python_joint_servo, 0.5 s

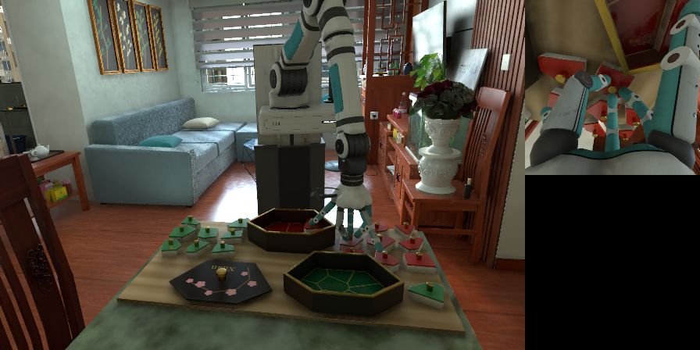R joints -19 46 116 1 18 -115, 483 145 51, 0 0 -100, -68 73 0, 21, tips 0 -18 147, 109 -35 133, 11 15 146, -11 15 147, -111 -36 131. Torso joints 719. Base. Camera 1360 -49 514, -95 -5 -31, -3 100 -5
arm.servo_j([-0.326, 0.797, 2.024, 0.015, 0.315, -2.013])
arm.gripper.move(0.021)
arm.move_thumb(0.000, -0.018, 0.147)
arm.move_index(0.109, -0.035, 0.133)
arm.move_middle(0.011, 0.015, 0.146)
arm.move_ring(-0.011, 0.015, 0.147)
arm.move_little(-0.111, -0.036, 0.131)
torso.move(0.719)
base.move(0.000, 0.000, 0.000)

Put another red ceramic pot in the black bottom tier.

arm.servo_j([-0.327, 0.800, 2.022, 0.015, 0.314, -2.011])
arm.gripper.move(0.007)
arm.move_thumb(0.000, -0.012, 0.147)
arm.move_index(0.112, -0.036, 0.129)
arm.move_middle(0.007, 0.010, 0.146)
arm.move_ring(-0.007, 0.009, 0.146)
arm.move_little(-0.113, -0.037, 0.129)
